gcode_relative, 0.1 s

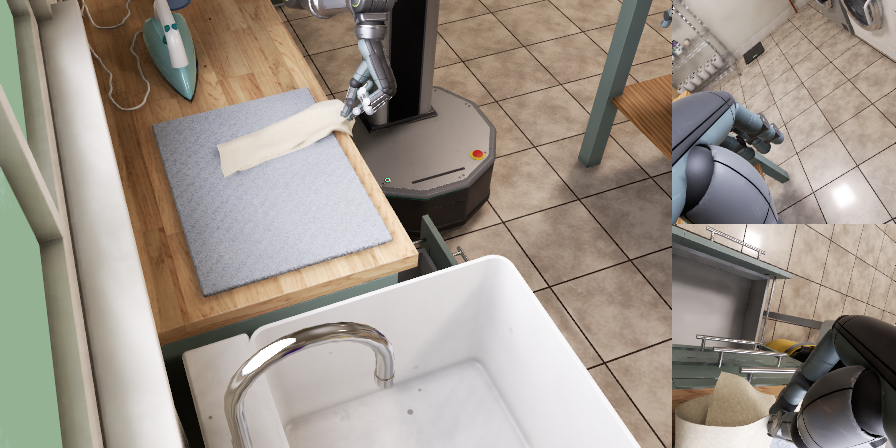R 578 -429 907, 6 -69 -72, 60 60 -53, 0, tips 16 49 149, 20 61 150, 8 54 74, -12 51 67, -26 50 60. L 729 266 1005, 0 0 -100, -100 0 0, 114, tips 18 13 147, 25 -124 148, 5 -124 149, -15 -125 145, -33 -123 122. Camera 1721 -848 1879, -64 21 -73, 34 94 -3

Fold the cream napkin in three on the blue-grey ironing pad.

T1 G91 G1 X1.0 Y3.3 Z-0.1
